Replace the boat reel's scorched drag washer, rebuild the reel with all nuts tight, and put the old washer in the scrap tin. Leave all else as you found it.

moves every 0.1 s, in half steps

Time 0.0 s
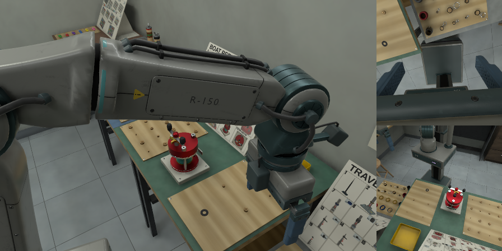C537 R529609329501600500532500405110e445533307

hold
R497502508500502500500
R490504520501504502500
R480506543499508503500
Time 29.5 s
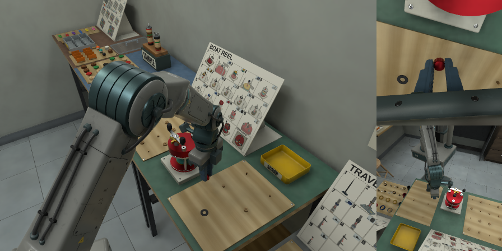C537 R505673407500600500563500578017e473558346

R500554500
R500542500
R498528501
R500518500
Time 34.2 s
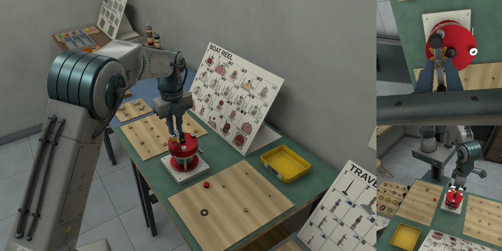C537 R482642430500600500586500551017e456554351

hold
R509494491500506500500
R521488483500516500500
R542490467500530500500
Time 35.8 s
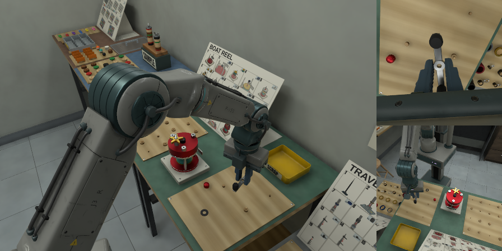C537 R532662392499600500575500434017e474558344

R561534456499542498500
R547532464499534498500
R537532471500526500500
R525530479500518500500
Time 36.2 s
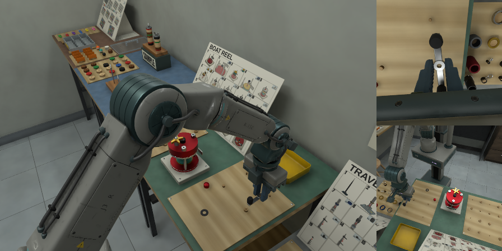C537 R543669384500600500556500417017e480563344

R516532488500512500500
R508538494e509518514
R502542499
R498538501
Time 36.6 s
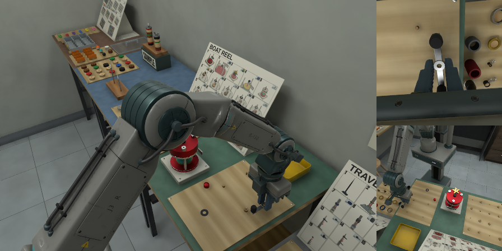C537 R545677382500600500552500414017e483567346

R500530500
R499520498
R499512498
R500506500
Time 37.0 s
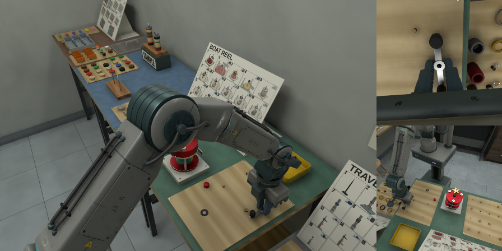C537 R545681382500600500552500415017e485569347

hold
hold
hold
R500500500500500500540
R500500500500500500540
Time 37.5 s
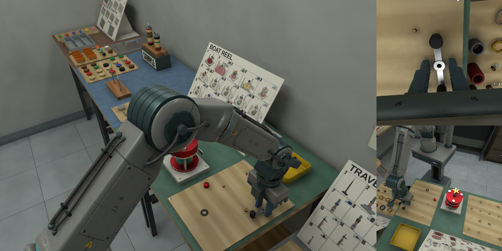C537 R545682382500600500552500415044e485569347

R500500500500500500533
hold
hold
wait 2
R499498498
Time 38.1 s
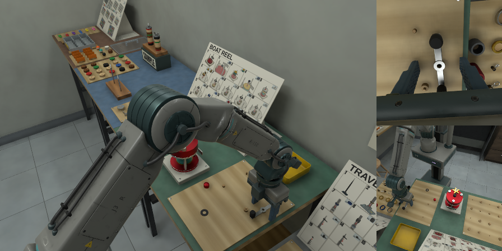C537 R545682382500600500552500415062e485569347

R499492498
R500482500
R500472500
R500464500
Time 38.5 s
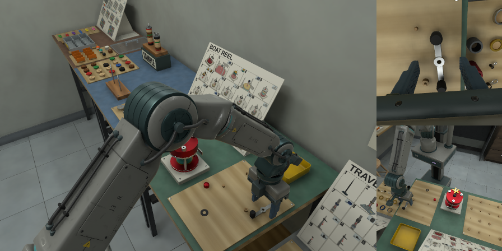C537 R545678382500600500552500415062e484568347

R495458504500506500500
R487456510500514500500
R469456523500526500500
R449454537500542500500
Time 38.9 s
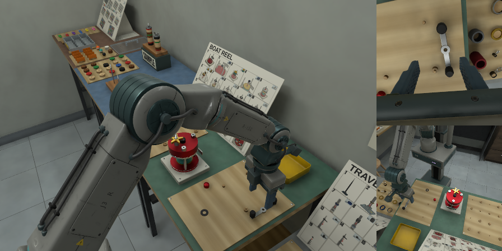C537 R541669385500600500540500408062e479563346

R434452551500558500500
R422452559500568500500
R417452564500572500500
R414452565500574500500
